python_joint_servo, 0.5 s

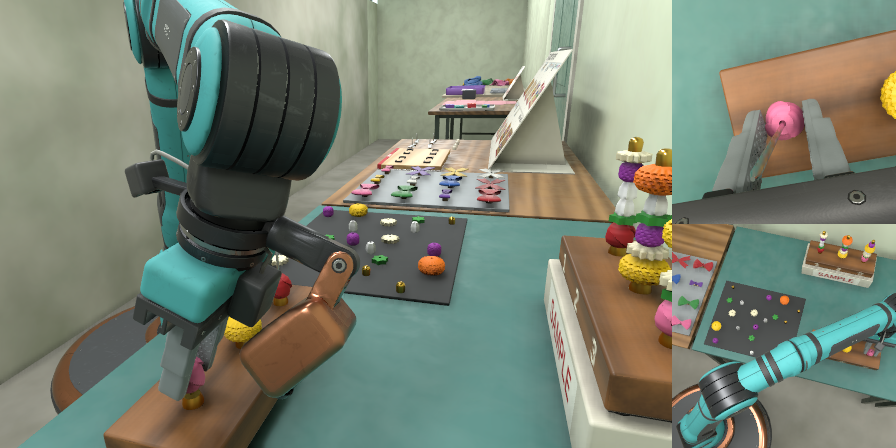R joints 58 23 81 -17 91 -47, 408 -681 72, -37 6 -93, 16 99 0, 28. Camera 583 -982 301, -15 93 -32, 99 15 -4
arm.servo_j([1.016, 0.393, 1.421, -0.289, 1.582, -0.823])
arm.gripper.move(0.028)

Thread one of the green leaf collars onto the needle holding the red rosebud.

arm.servo_j([1.015, 0.396, 1.429, -0.289, 1.573, -0.820])
arm.gripper.move(0.040)
